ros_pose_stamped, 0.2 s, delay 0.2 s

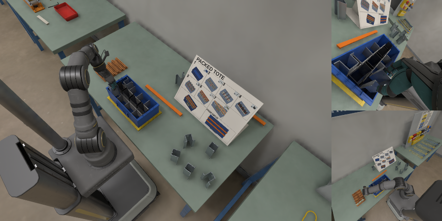R 319 272 150, 3 14 -99, 1 -99 -14, 29, tips 12 18 104, 18 59 105, 3 60 105. Base. Camera 61 -450 1031, 36 39 -85, 74 -67 0
pose: {position: {x: 0.3189, y: 0.2716, z: 0.1503}, orientation: {x: -0.998, y: -0.003, z: -0.014, w: 0.068}}
gripper: {position: 0.0292}
thumb: {thumb_x: 0.0124, thumb_y: 0.0180, thumb_z: 0.1043}
index: {index_x: 0.0178, index_y: 0.0595, index_z: 0.1051}
middle: {middle_x: 0.0033, middle_y: 0.0602, middle_z: 0.1049}
base: {forward: 0.0000, left: 0.0000, turn_left: 0.000}

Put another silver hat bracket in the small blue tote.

pose: {position: {x: 0.3189, y: 0.2719, z: 0.1402}, orientation: {x: -0.998, y: -0.003, z: -0.015, w: 0.068}}
gripper: {position: 0.0143}
thumb: {thumb_x: 0.0144, thumb_y: 0.0369, thumb_z: 0.0993}
index: {index_x: 0.0174, index_y: 0.0476, index_z: 0.1021}
middle: {middle_x: 0.0034, middle_y: 0.0536, middle_z: 0.1030}
base: {forward: 0.0000, left: -0.0002, turn_left: 0.000}
